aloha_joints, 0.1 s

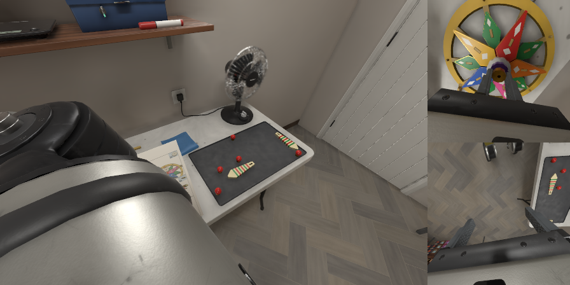R joints 104 32 -68 101 -71 115 -104, 385 -121 1201, 0 0 -100, 0 100 0, 110. L joints 103 136 -125 66 92 -63 -71, -68 684 815, 0 0 -100, 5 100 0, 28. Torso joints 458. Base. Head 49 46. Camera 93 60 1333, 46 52 -72, 75 -66 0
[1.794, 2.373, -2.187, 1.146, 1.611, -1.091, -1.236, 0.25, 1.809, 0.563, -1.192, 1.771, -1.244, 2.012, -1.821, 1.00, 0.458, 0.000, 0.000, 0.000, 0.849, 0.800]

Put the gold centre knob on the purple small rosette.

[1.803, 2.375, -2.190, 1.140, 1.605, -1.091, -1.537, 0.00, 1.810, 0.560, -1.192, 1.770, -1.244, 2.012, -1.819, 1.00, 0.458, 0.000, 0.000, 0.000, 0.848, 0.800]
